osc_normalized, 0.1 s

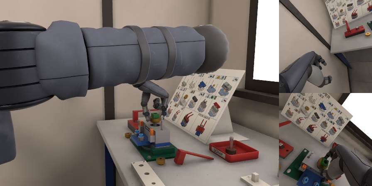R 580 -114 112, 5 2 -100, 81 -58 3, 22, tips 14 21 124, 14 71 125, 6 45 63, -10 42 56, -22 41 51. L 510 341 172, 0 0 -100, -100 9 0, 24, tips 15 -20 124, 15 -74 126, 6 -43 74, -10 -40 66, -22 -39 59. Base. Camera -73 -542 308, 79 60 -15, 60 -80 0

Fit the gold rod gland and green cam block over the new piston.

[-0.003, -0.003, -0.031, 0.000, 0.000, 0.000, 0.86, 0.000, 0.000, 0.000, 0.000, 0.000, 0.000, 0.000, 0.000, 0.000, 0.000, 0.000, 0.000, 0.000, 0.000, 0.000, 0.000, 0.000, 0.000, 0.000, 0.000, 0.000, 0.50, 0.000, 0.000, 0.000, 0.000, 0.000, 0.000, 0.000, 0.000, 0.000, 0.000, 0.000, 0.000, 0.000, 0.000, 0.000, 0.000, 0.000, 0.000]
